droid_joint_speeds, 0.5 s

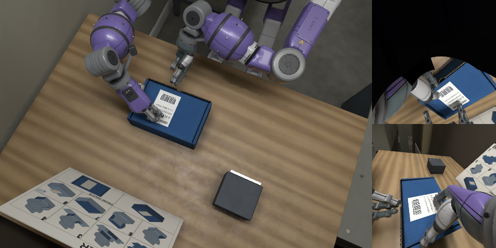R joints 88 36 -34 73 82 -92 -21, 573 -193 902, -31 11 -94, 62 78 -11, 96, tips 15 -12 123, 24 105 125, 7 106 125, -10 40 66. L joints 102 -2 -84 104 41 -98 -89, 479 -147 910, 92 -16 -35, 36 2 93, 8, tips 15 -35 124, 23 -58 125, 6 -58 125, -10 -40 66. Torso joints 367. Base. Camera 850 54 1792, -27 -12 -96, -38 92 -1

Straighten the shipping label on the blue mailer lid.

[0.00, 0.00, 0.00, 0.00, 0.00, 0.00, 0.00, 0.01, 0.000, 0.000, 0.000, 0.000, 0.000, 0.000, 0.000, 0.000, 0.000, 0.000, 0.000, 0.000, 0.06, 0.49, 0.15, 0.51, 0.18, -0.03, -0.14, 0.78, 0.000, 0.018, 0.000, 0.000, -0.017, 0.000, 0.000, -0.017, 0.000, 0.000, 0.000, 0.000, 0.000, 0.000, 0.000, 0.000]
